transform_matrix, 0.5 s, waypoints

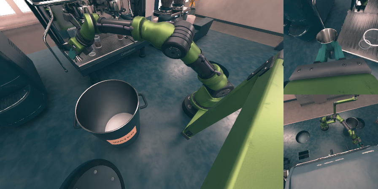R 594 380 272, 63 43 -64, 49 -87 -9, 25. Camera 33 449 538, 43 -42 -80, -70 -72 0
matrix: 0.596 0.492 0.635 0.594 0.256 -0.865 0.431 0.380 0.762 -0.095 -0.641 0.272; gripper: 0.025

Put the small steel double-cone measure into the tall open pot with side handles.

matrix: 0.662 0.736 0.139 0.440 0.605 -0.634 0.482 0.381 0.443 -0.235 -0.865 0.309; gripper: 0.000
